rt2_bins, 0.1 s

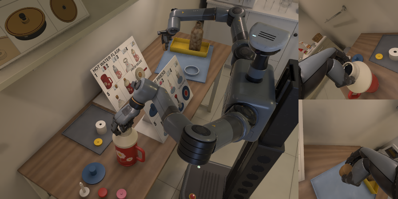R 555 -493 197, 0 0 -100, 49 -87 0, 32, tips 17 21 123, 26 69 125, 6 68 124, -14 43 56. L 523 270 239, 0 0 -100, -61 -80 0, 42, tips 17 -17 123, 26 -76 124, 6 -77 124, -13 -41 60. Base. Camera 212 836 1055, 23 -67 -71, -95 -33 0

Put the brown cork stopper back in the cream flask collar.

0 128 128 128 128 128 128 212 128 128 128 128 128 128 128 128 128 128 128 128 128 128 128 128 128 87 182 128 128 128 128 128 128 128 128 128 128 128 128 128 128 128
